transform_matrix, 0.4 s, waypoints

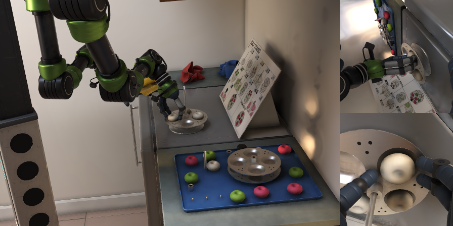R 492 140 909, 16 6 -99, -38 93 0, 47, tips 0 -32 146, 12 32 147, -12 32 147. L 345 299 985, 18 -92 -35, 30 39 -87, 126, tips 0 75 145, 12 -74 147, -12 -74 147. Base. Camera -230 -1378 1704, 38 82 -42, 89 -45 -7
right matrix: -0.911 -0.380 0.159 0.492 -0.374 0.925 0.065 0.140 -0.172 0.000 -0.985 0.909; gripper: 0.047; thumb: 0.000 -0.032 0.146; index: 0.012 0.032 0.147; middle: -0.012 0.032 0.147
left matrix: -0.937 0.300 0.179 0.345 -0.051 0.389 -0.920 0.299 -0.346 -0.871 -0.350 0.985; gripper: 0.126; thumb: 0.000 0.075 0.145; index: 0.012 -0.074 0.147; middle: -0.012 -0.074 0.147
base: 0.000 0.000 0.000

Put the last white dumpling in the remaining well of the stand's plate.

right matrix: -0.911 -0.380 0.159 0.492 -0.374 0.925 0.065 0.140 -0.172 0.000 -0.985 0.917; gripper: 0.052; thumb: 0.000 -0.035 0.146; index: 0.012 0.034 0.147; middle: -0.012 0.034 0.147
left matrix: -0.937 0.301 0.180 0.345 -0.051 0.390 -0.920 0.299 -0.347 -0.870 -0.350 0.985
